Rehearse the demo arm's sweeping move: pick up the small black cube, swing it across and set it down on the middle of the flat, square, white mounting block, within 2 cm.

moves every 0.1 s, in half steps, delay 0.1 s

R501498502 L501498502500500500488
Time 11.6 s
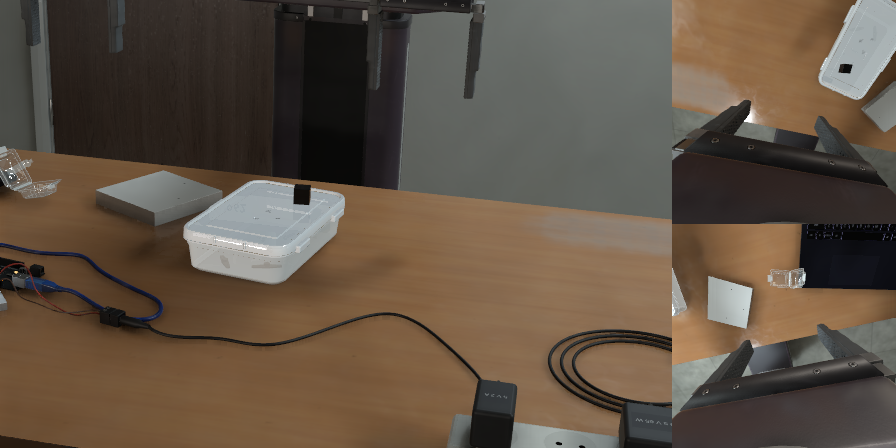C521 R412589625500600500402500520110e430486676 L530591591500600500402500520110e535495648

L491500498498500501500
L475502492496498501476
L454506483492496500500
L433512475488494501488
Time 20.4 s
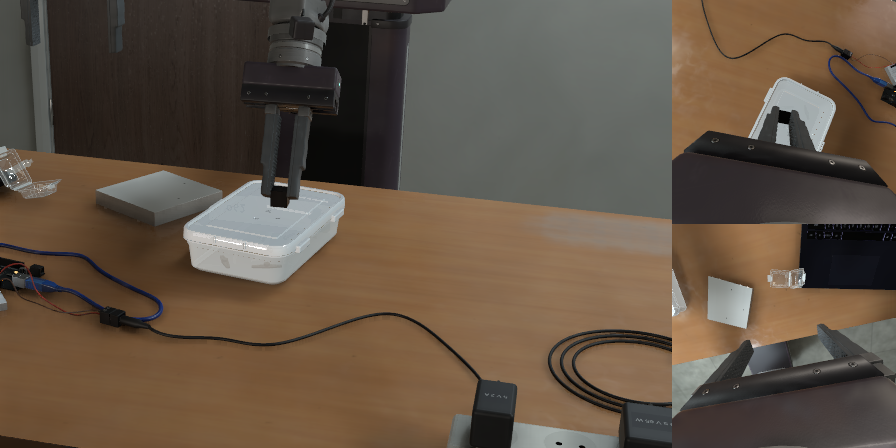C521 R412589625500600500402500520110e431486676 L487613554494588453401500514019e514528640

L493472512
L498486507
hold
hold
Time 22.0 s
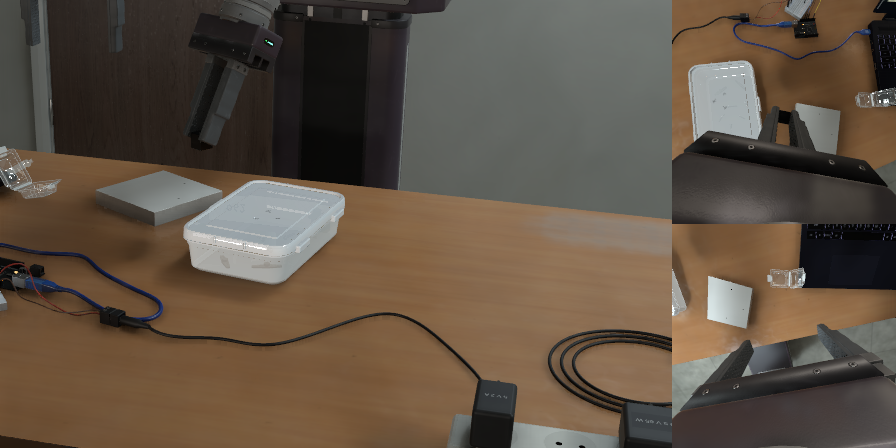C521 R412589626500600500402500520110e431486676 L459607583468589466428501570019e507508649

L452522552502538501500
L453528554501538502500
L455536549501534502500
L464544543500530500500
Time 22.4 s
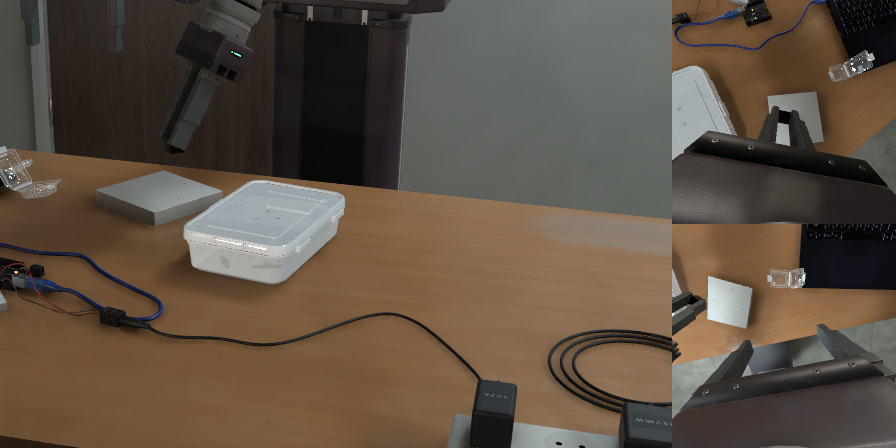C521 R412589625500600500402500520110e431486676 L448613594460589477451500587019e504510650

L475546532500520500500
L484546519501512502500
L492540510
L498532507
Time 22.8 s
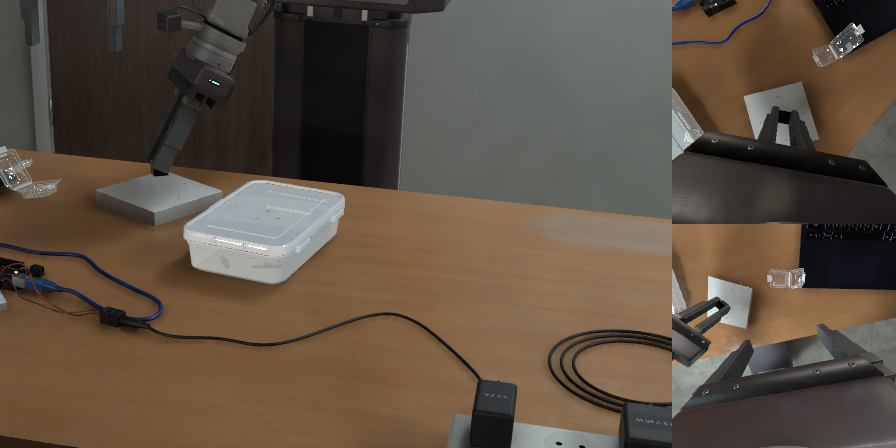C521 R412589625500600500402500520110e431486676 L443623600457589483463500593019e500518650

L501524504
L502516501
L502506501
L502502501
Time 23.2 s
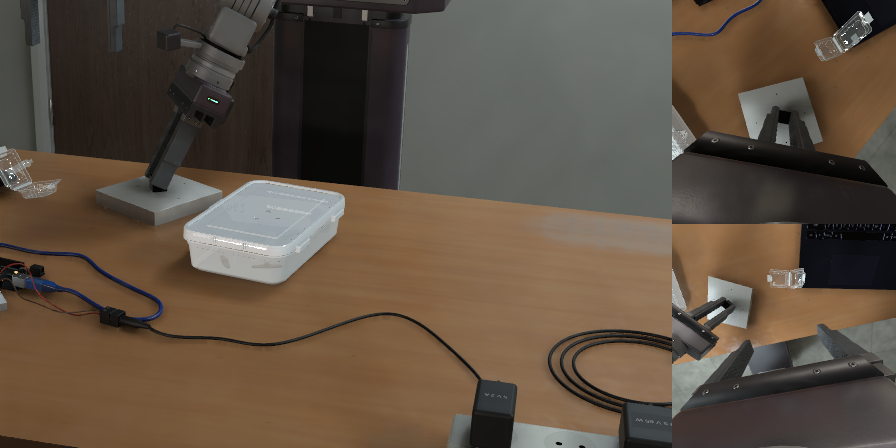C521 R412589626500600500402500520110e430486676 L443628600457589483463500593019e499523649

hold
hold
L502502501500500500531
hold
hold
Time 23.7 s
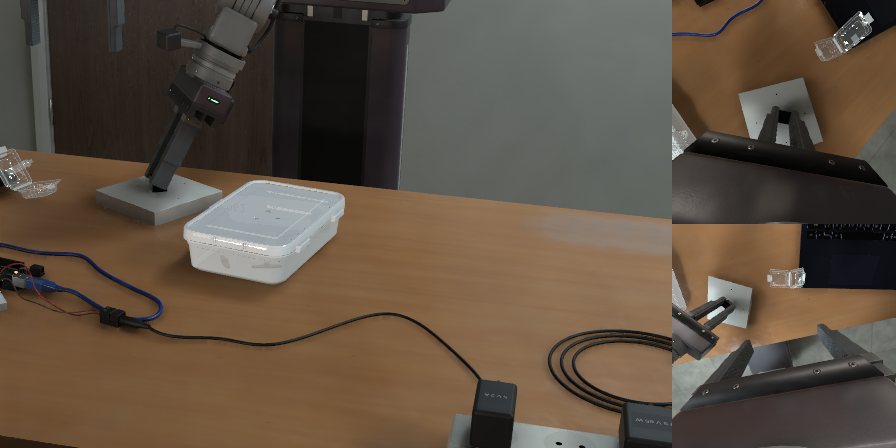C521 R412589626500600500402500520110e430487676 L443628600457589483463500593024e499523649

hold
hold
hold
L503488503500500500515
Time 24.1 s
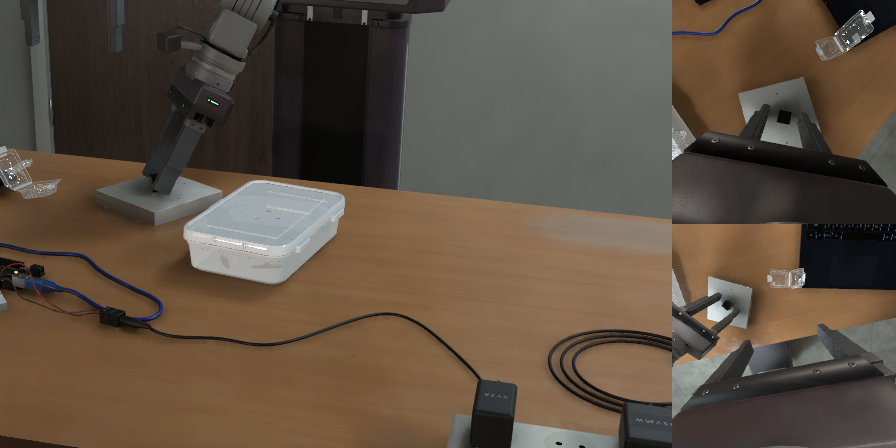C521 R412589625500600500402500520110e431486676 L443628600457589483463500593050e499523649

L503474503
L507454504500500500515
L516434506
L523422510500500500515
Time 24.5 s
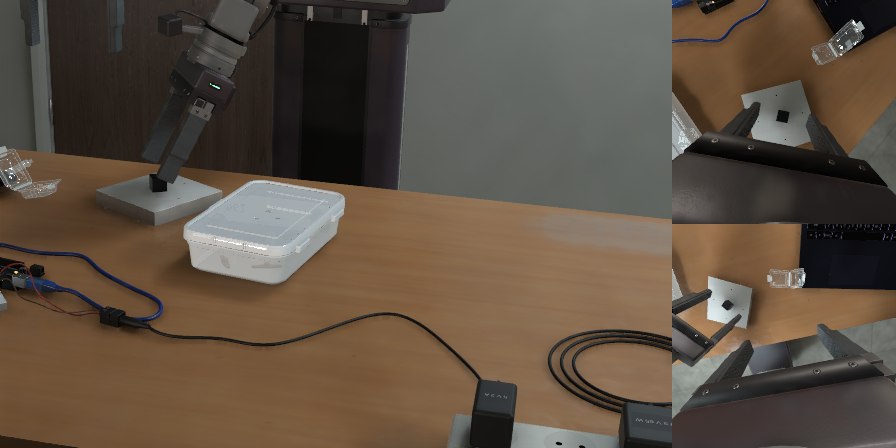C521 R412589625500600500402500520110e430486676 L444622600457589483463500593080e500519650

L530422513
L530434513500500500515
L523454510
L515474508
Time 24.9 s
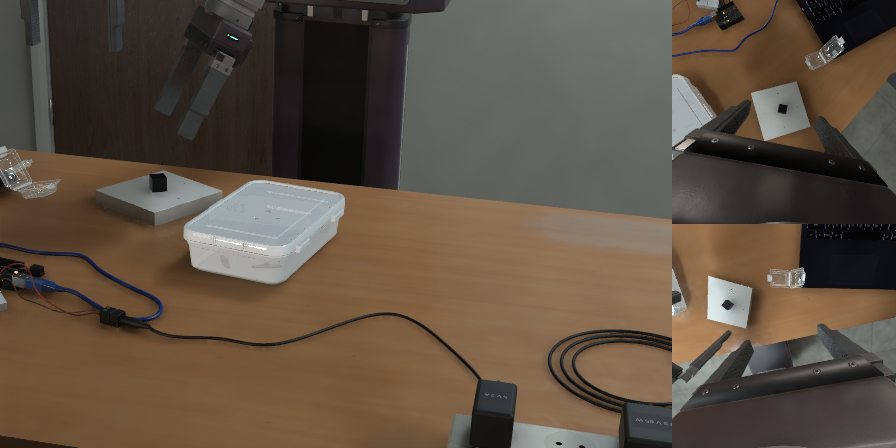C521 R412589626500600500402500520110e430487676 L449607602457588482462500593110e504504653

L507490504
L502496501
hold
hold
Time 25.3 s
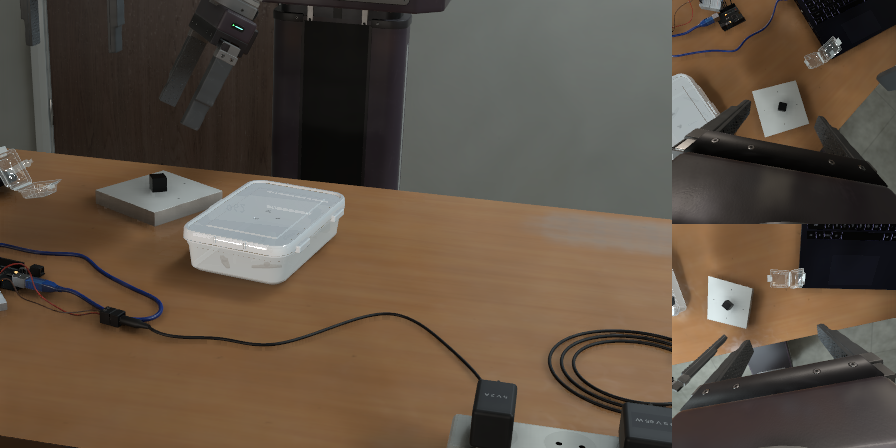C521 R412589625500600500402500520110e430487676 L450605603457589483463500593110e506501654

hold
hold
hold
hold
